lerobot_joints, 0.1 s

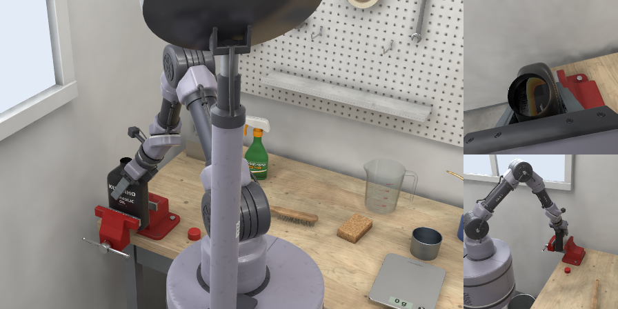R joints 38 43 110 -80 -23 -121, 522 -267 174, 56 0 -83, 0 -100 0, 57. Torso joints 330. Camera -468 996 1228, 39 -77 -51, -88 -47 3
{"j1.pos": 37.7, "j2.pos": 43.4, "j3.pos": 109.9, "j4.pos": -80.3, "j5.pos": -23.3, "j6.pos": -120.7, "grip.pos": 52, "t1.pos": 330.1}

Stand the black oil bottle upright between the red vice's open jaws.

{"j1.pos": 37.7, "j2.pos": 43.9, "j3.pos": 109.7, "j4.pos": -79.6, "j5.pos": -23.3, "j6.pos": -121.3, "grip.pos": 80, "t1.pos": 329.9}
